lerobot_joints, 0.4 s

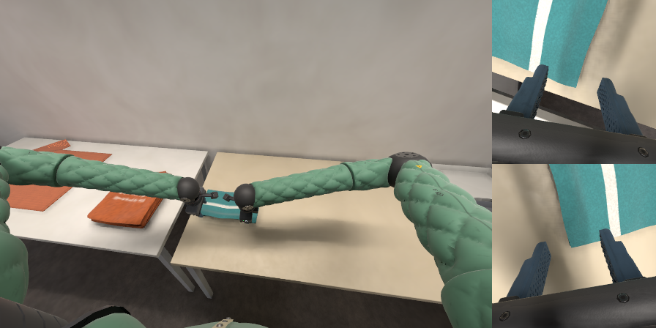R joints 77 23 -106 123 52 -83 15, 553 61 87, 26 0 -96, 96 1 26, 54. L joints 87 63 -119 133 49 -65 -7, 555 274 87, 26 0 -96, -96 0 -26, 55. Torso joints 778. Base. Camera 147 15 745, 75 10 -66, 13 -99 0
{"right_j1.pos": 76.8, "right_j2.pos": 23.4, "right_j3.pos": -106.2, "right_j4.pos": 122.5, "right_j5.pos": 52.4, "right_j6.pos": -82.8, "right_j7.pos": 14.7, "right_grip.pos": 49, "left_j1.pos": 86.5, "left_j2.pos": 62.6, "left_j3.pos": -119.3, "left_j4.pos": 133.1, "left_j5.pos": 48.6, "left_j6.pos": -65.1, "left_j7.pos": -7.5, "left_grip.pos": 50, "t1.pos": 777.6, "forward.pos": 0.0, "left.pos": 0.0, "turn_left.pos": 0.0}

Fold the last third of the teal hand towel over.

{"right_j1.pos": 77.0, "right_j2.pos": 23.6, "right_j3.pos": -103.3, "right_j4.pos": 119.2, "right_j5.pos": 63.5, "right_j6.pos": -81.3, "right_j7.pos": 9.1, "right_grip.pos": 55, "left_j1.pos": 89.3, "left_j2.pos": 60.1, "left_j3.pos": -118.8, "left_j4.pos": 130.0, "left_j5.pos": 62.7, "left_j6.pos": -66.5, "left_j7.pos": -13.3, "left_grip.pos": 54, "t1.pos": 779.3, "forward.pos": 0.0, "left.pos": 0.2, "turn_left.pos": 0.0}
